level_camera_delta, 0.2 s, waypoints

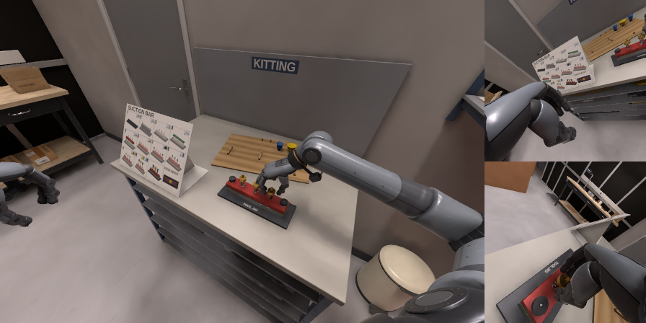R 103 459 414, -1 100 0, -98 -1 22, 32, tips 17 22 124, 26 71 125, 6 71 124, -13 40 67. L -403 283 210, 0 100 0, 0 0 -100, 32, tips 17 -22 124, 26 -71 124, 6 -71 124, -13 -40 67. Base. Head -17 38. Camera 1411, 0 62 78, 100 0 0

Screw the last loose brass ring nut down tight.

R500500500500500500489t500508500i499492500m500492500r500500499 L500500500500500500499t500500500i500500500m500500500r500500499 B500500500
